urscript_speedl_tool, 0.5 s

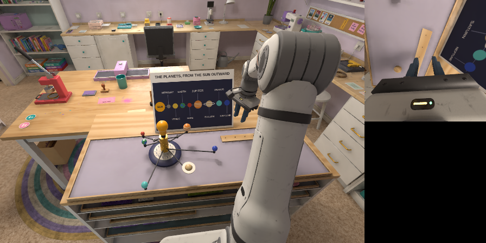R 262 515 596, 0 100 0, -48 0 88, 34. Base. Camera 658, 0 67 74, 100 0 0

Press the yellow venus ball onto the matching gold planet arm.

speedl(in_tool([-0.193, -0.102, 0.033, 0.00, 0.02, -0.31]), a=5)
rq_move(175)
set_base([0.000, 0.000, 0.000])
